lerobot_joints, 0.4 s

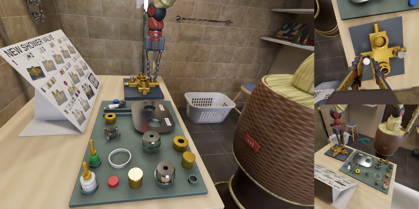R joints 47 29 31 80 0 40 -127, 461 -457 92, 0 0 -100, 98 -17 0, 20. Torso joints 255. Camera 631 310 372, -23 -83 -51, -97 22 8
{"j1.pos": 46.8, "j2.pos": 28.9, "j3.pos": 30.9, "j4.pos": 79.6, "j5.pos": 0.3, "j6.pos": 40.4, "j7.pos": -127.1, "grip.pos": 15, "t1.pos": 255.0}

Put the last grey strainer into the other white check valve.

{"j1.pos": 46.8, "j2.pos": 28.9, "j3.pos": 30.8, "j4.pos": 79.5, "j5.pos": 0.3, "j6.pos": 40.5, "j7.pos": -127.1, "grip.pos": 24, "t1.pos": 255.0}
